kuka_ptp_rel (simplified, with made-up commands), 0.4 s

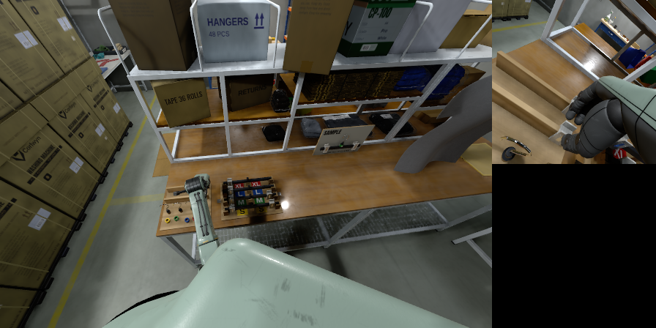R joints 49 16 89 -8 -69 13, 475 -464 88, 0 0 -100, 48 -88 0, 27, tips 19 32 149, 31 77 150, 8 80 150, -13 48 80. Torso joints 821. Base. Head -69 49. Camera 58 -73 911, 24 -61 -75, -93 -36 0

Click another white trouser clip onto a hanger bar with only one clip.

PTP_REL {A1 0.17, A2 -0.24, A3 -1.54, A4 0.01, A5 1.78, A6 0.09}
GRIP(17.7)
SET_thumb({thumb_x 0.1, thumb_y 0.1, thumb_z -0.8})
SET_index({index_x -0.3, index_y -4.4, index_z -0.2})
SET_middle({middle_x 0.0, middle_y -5.3, middle_z 0.1})
